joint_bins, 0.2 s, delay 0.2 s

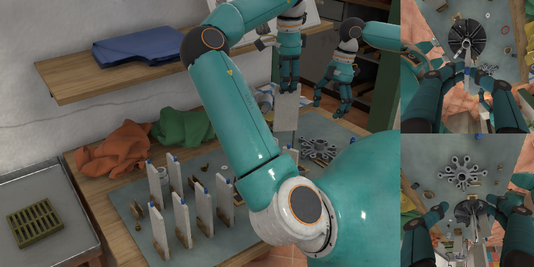R joints 98 93 -48 117 117 -90 -127, 428 -251 188, 0 26 -97, -100 0 0, 69, tips 0 -44 146, 12 42 147, -12 43 146. L joints 157 39 -86 83 -48 97 51, 400 -47 331, -2 1 -100, 88 -47 -2, 4, tips 0 11 145, 12 -10 146, -12 -10 146. Torso joints 380. Base. Camera -257 574 753, 74 -41 -53, -51 -86 -6

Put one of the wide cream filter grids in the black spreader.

128 129 128 128 128 128 127 141 128 128 128 128 128 128 128 128 128 119 126 123 146 119 111 138 0 128 128 128 128 128 128 128 128 128 128 128 128 128
